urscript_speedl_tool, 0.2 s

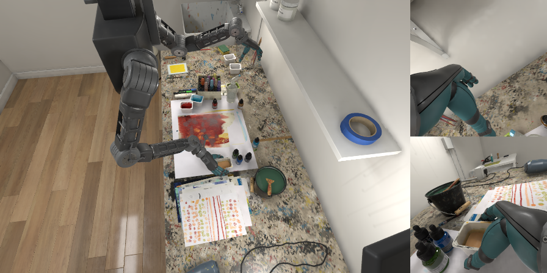R 102 1085 547, 74 65 18, 23 0 -97, 79, tips 15 0 125, 21 94 126, 4 94 125, -12 95 122. L 269 825 1120, 1 100 -1, -99 1 -11, 96, tips 15 12 123, 21 -106 124, 4 -106 125, -13 -107 122. Base. Camera 1125, 0 83 56, 100 0 0

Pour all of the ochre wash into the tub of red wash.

speedl(in_tool([0.002, -0.001, -0.001, 0.00, 0.00, 0.00]), a=5) # right
rq_move(64) # right
set_thumb([0.000, 0.019, 0.002]) # right
set_index([0.000, -0.015, 0.000]) # right
set_middle([0.000, -0.027, 0.000]) # right
set_ring([0.000, -0.018, 0.000]) # right
speedl(in_tool([0.000, 0.000, 0.000, 0.00, 0.00, 0.00]), a=5) # left
rq_move(0) # left
set_thumb([0.000, 0.000, 0.000]) # left
set_index([0.000, 0.000, 0.000]) # left
set_middle([0.000, 0.000, 0.000]) # left
set_ring([0.000, 0.000, 0.000]) # left
set_base([0.000, 0.000, 0.00])
